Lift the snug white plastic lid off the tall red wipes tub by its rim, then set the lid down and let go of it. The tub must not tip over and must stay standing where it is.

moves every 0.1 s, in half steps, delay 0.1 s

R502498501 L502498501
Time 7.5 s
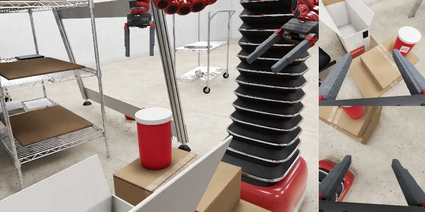C519 R480536501496596472404504527080e502483564 L557532413420556477466490593080e626511473

R502500501 L502500501
R502508501e500510497 L502506501e500510497
R500518503e500522497 L502518501e498520499
R500532503e500536497 L502530501e500534497
R500544503e501548498 L500544500e498546499
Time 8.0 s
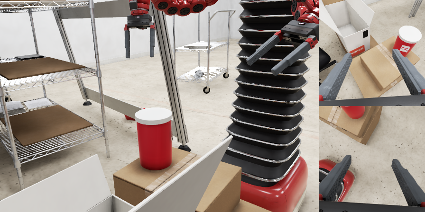C519 R480538501496596472404504527080e502484564 L557533413420556477466490593080e626512473

R502558501e501556498 L502556501e500556500
R502568501e503564500 L502568501e499562502
R502566501e503564500 L502566501e499562502
R502562501e501562498 L502562501e500560500
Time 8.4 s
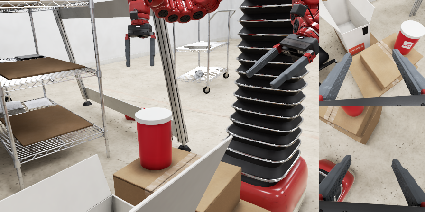C519 R480547501496596472404504527080e502492564 L557542413420556477466490593080e626520473

R502556501e501560498 L500558503e498558499
R502554501e500556497 L500554503e498556499
R502554501e501556498 L500554503e498556499
R500554503e498556499 L502554501e500556497
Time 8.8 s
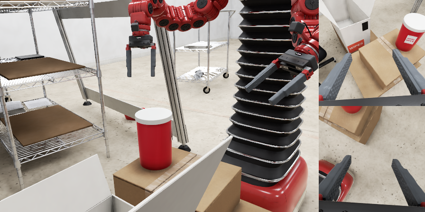C519 R480556501496596472404504527080e502501564 L557552413420556477466490593080e626529473

R502554501e498556499 L502554501e500556497
R502556501e500558497 L502556501e500558497
R502554501e500558497 L500554500e498558499
R502556501e500560497 L500556500e498560499
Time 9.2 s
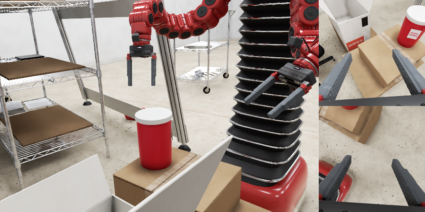C519 R480565501496596472404504527080e502510564 L557560413420556477466490593080e626537473

R502558501e500562497 L500558500e498560499
R502556501e500560497 L502556501e498560499
R500560503e501562498 L502560501e500560500
R499556502e500558497 L502554501e500558500
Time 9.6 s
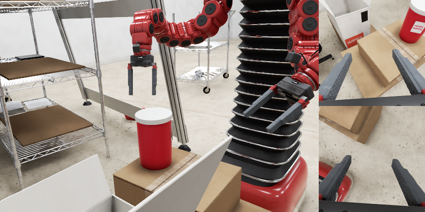C519 R480574501496596472404504527080e502519564 L557569413420556477466490593080e626546473

R499554502e500558497 L502554501e501558498
R500554500e500558497 L500554503e498558499
R502554501e500560497 L502556501e498558499
R502558501e501560498 L502556501e498558499
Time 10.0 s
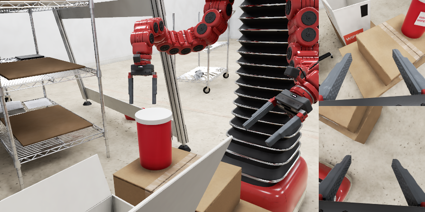C519 R480582501496596472404504527080e502527564 L557578413420556477466490593080e626555473

R502556501e501558498 L502554501e500558497
R502554501e498558499 L502554501e500558497
R502548501e497556498 L500548500e500556497
R502540501e497548498 L500540500e498550496
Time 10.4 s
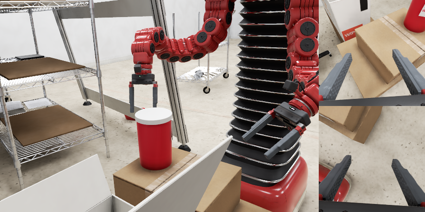C519 R480591501496596472404504527080e502536564 L557587413420556477466490593080e626564473

R502528501e497536498 L500528500e498536496
hold
hold
hold
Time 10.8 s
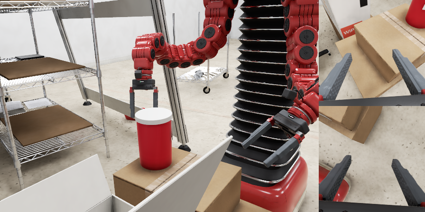C519 R480596501496596472404504527080e502543564 L557591413420556477466490593080e626570473

hold
R495488489496492499500 L489492512514500505493
R491476474493484500500 L475486521527500510481
R487458456486472500500 L458476534546500518500
R483446441483462500500e478470462 L445470542559500525480e475490480
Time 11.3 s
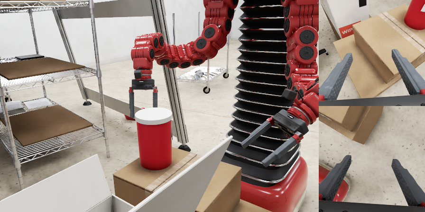C519 R479595500497595470403504524080e501543564 L556591414419555479466485593070e625570472

R480436432478456499500e473464451 L440466550567500526500e468486470
R479434426477454498500 L435466554574502528489
R480432424477452498500 L433464553574502528500
R483434424476450500500 L433464553574502528490
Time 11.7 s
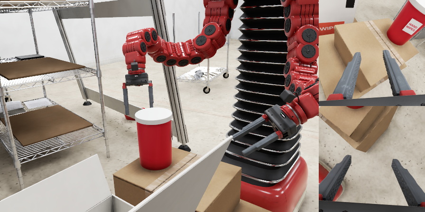C519 R477587491505592462400507503080e498538557 L547587420412548496470452582039e621568468

R486440424476450500500 L431464552574502528500
R490444424476450500500 L431464549572500529491
R493450424476450500500 L429468548572500529500
R498458427476450500500 L428472547574500528494
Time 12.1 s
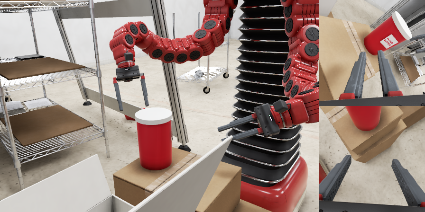C519 R474577479518587453403507476080e493532546 L536582427406532512480421558020e616568465

R504472429477452498500 L425476543574500528500
R509482435478454499500 L425484540572500527500
R517498446482462502500 L430492533563500525500
R522510459484468501500 L437500526552500520500
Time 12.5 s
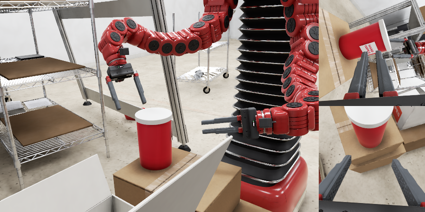C519 R474572468532580449413504451080e489525533 L525578434403511521494403523014e611568465

R517512476 L458504514535498513500
R508508489494490501500
L492502504
hold
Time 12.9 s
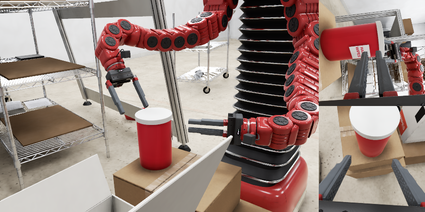C519 R477574462539577449421500439080e488523528 L516578437403496522504400500014e610568462

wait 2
R502498501
hold
R503496502 L502496504
hold
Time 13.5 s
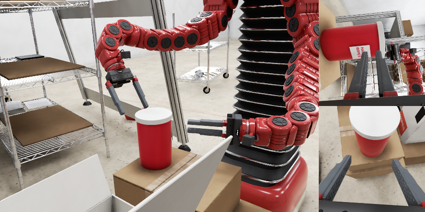C519 R476574462539577449421500439080e488523528 L516578437402496522503400499014e610568462

hold
hold
hold
R512512486 L487498505
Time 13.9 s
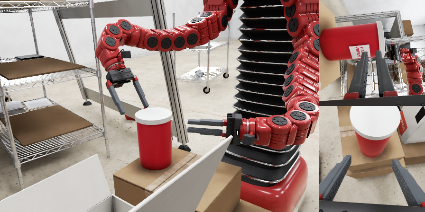C519 R477574462539577449421500439080e488523529 L516578437402497522503400499014e609568463

R524526473 L473498507
R536540457 L459498510
R542544451 L453498511e483470473
R544540448 L455498512
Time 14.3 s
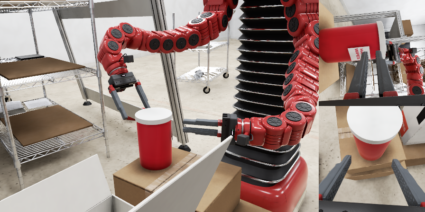C519 R480578458539577449421500439080e489525526 L512578438402496522504400499014e608567462

R542532451 L459498513
R535518461 L467498511
R529508474 L474496506
R522502486 L478496507
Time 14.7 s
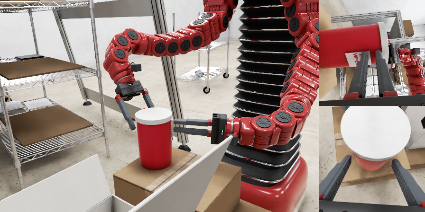C519 R486583451540577449421500439080e493528521 L506579439402496522504400499014e605564459

R519498491 L481496509500500500515
L487496508
R518498496 L489496509e493488490
hold
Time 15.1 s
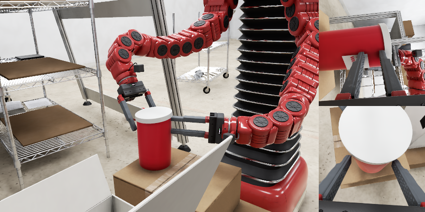C519 R487583450537577448419499441080e495531521 L504578439402496521504400499029e604563458

hold
L491498509
hold
hold
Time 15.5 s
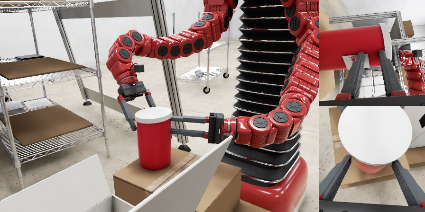C519 R486583450536577448419499442080e496531521 L504578439402496521504400499028e604561457

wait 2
R508498499 L498498506
R499498502 L507498505500500500504e506488487
R495498507 L514496500500500497500e517476480
R493498510 L521490498499500494500e525460469
R493496510 L522472496497500490500e531432463
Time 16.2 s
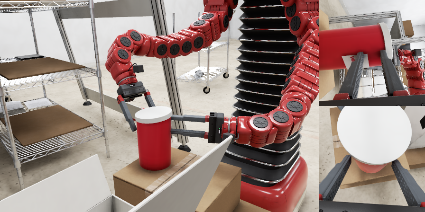C519 R486583450538577449420500440080e495530521 L504578439402496521504400499032e605560456

L514452500496502488500e527410463
L503454507496502485500e513416472
L491468509e497442483
L484482508497502490500
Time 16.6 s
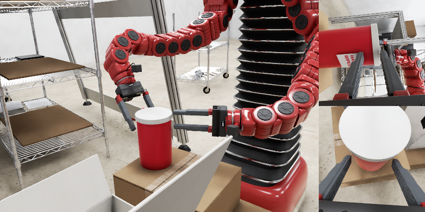C519 R485583451539577449421500439080e494529521 L506573439402501521499400500032e609549451

R500498503 L484492508
L488496506
hold
hold
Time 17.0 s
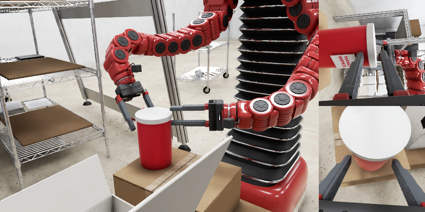C519 R485583451539577449421500439080e494528521 L504571440403505522495400501032e608545450

L500498500500500500468
hold
hold
hold
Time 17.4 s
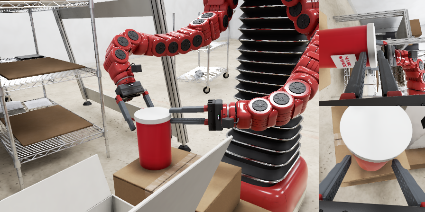C519 R485583451539577449421500439080e494529521 L504571440403505522495400501014e608545450

L500496503
L503490502
L504482501
L504468501
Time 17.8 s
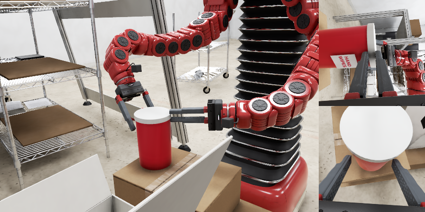C519 R485583451539577449421500439080e494529521 L504571440403505522495400501013e608544450

L504456501
L503450502
L502450501
L502462501
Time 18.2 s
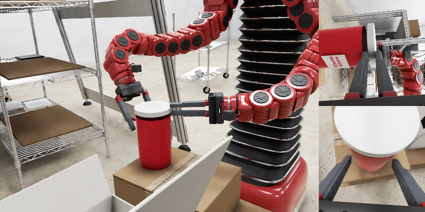C519 R485583451539577449421500439080e494528521 L504565439403506522495400501013e609540450

hold
L500488503
hold
hold
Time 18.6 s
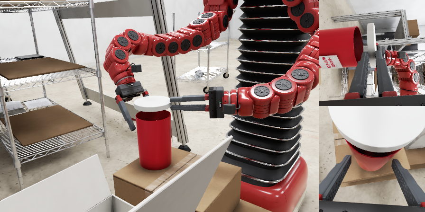C519 R485583451539577449421500439080e494528521 L504562440403505522495400501013e609537450

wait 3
R492492514 L524494490500498497500
R483486527 L547490479499498494500
R476482534 L560488471499498492500
R478482534 L557490479499502492500e531446473
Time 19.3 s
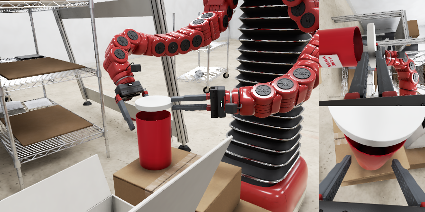C519 R484583452539577449421500439080e493528522 L506561439402506521494400501013e611536449

R482482529 L550492482e514424466
R483484524 L546494481499502494500e499418463
R483482524 L545492471497498493500e492416467
R480478528 L550490467497498490500e493420473
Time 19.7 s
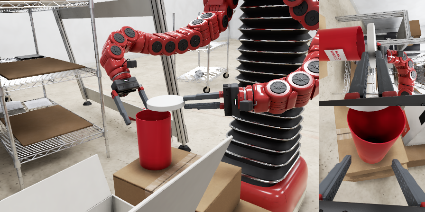C519 R481580457539577449421500439080e491528525 L515560436403509522491400501013e616527446

R475468539 L571492459496498488500e504420473
R467456550 L594500447496498482500e525428471
R462444557 L608522444495498477500e548454470
R461438558 L604550447494498474500e560486471
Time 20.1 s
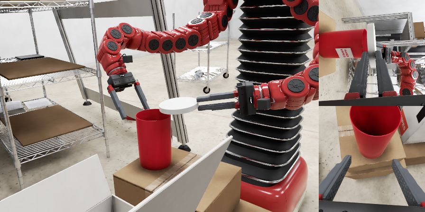C519 R477576461539577449421500439080e488525528 L524560430403515520485401502013e617515442

R465440549 L579588461494496471500e543518474
R472450539 L549618476494496474500e520546475
R484466526 L519636491494496474500e496562482
L499642502495496477500
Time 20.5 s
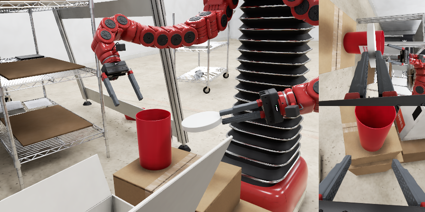C519 R471568469539577449420500439080e484519533 L538570423406529518472404505013e625515438

L489630509495496479500
R500496503 L487612508494496481500
L489584509
L495558504
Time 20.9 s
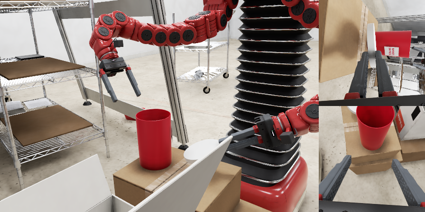C519 R470566471539577449421500439080e484517534 L537591424409539516462408506013e622526436

L498538503
L500528500498498499515
L499524502500498500511
L499526502
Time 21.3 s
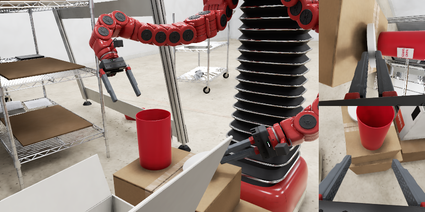C519 R470566471539577449421500439080e483517534 L536599424411542515459409507016e620532437

L498528503
L498526503
hold
L500510503
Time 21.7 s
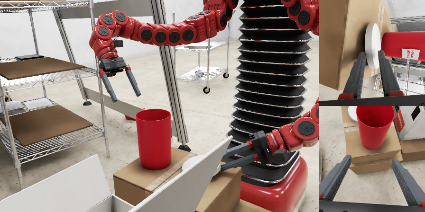C519 R470566471539577449421500439080e483517534 L536603424410542515459409507024e620536437

hold
hold
hold
L502496501
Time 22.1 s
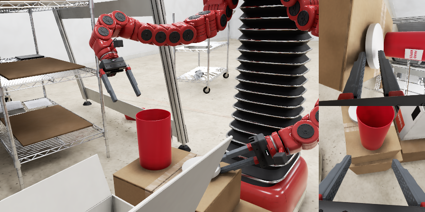C519 R470566471539577449421500439080e483517534 L536605424410542515459409507024e620538437

L507496500
L517494497
L530492496
L542486493500500500519
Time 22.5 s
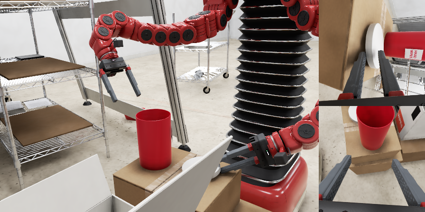C519 R470566471539577449421500439080e483517534 L537605424410542515458409507024e620537437

L555466492e540466492
L566442490500502500540e555450495
L571416489500502500531e565430505
L571400487500502500530e563422508
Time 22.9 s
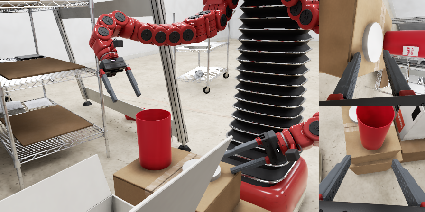C519 R470566471539577449421500439080e483517534 L544601423410542514458409506050e626533436

L563402491e553426511
L550416496e538432512
L533442499e524456507
hold
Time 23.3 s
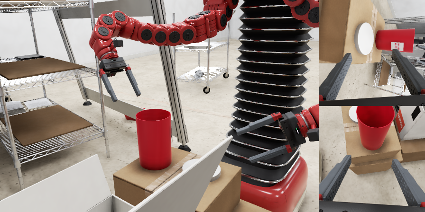C519 R470566471539576449421500439080e483517534 L554588421411543514458410507080e635521438

hold
hold
L499494502
R500496503
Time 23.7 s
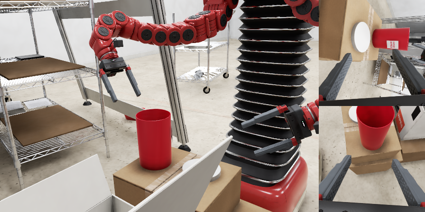C519 R470566471539577449421500439080e483517534 L556584421411542515458409507080e636518439

hold
hold
hold
hold
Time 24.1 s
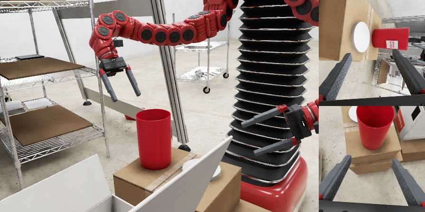C519 R470566471539577449421500439080e483517534 L556584421411542515458409507080e636518439

hold
hold
hold
hold
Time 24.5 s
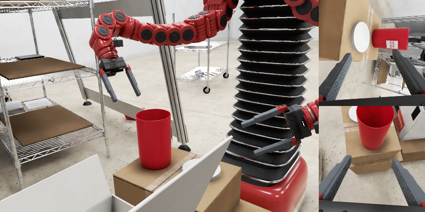C519 R470566471539577449421500439080e483517534 L556584421411542515459409507080e636518439

done
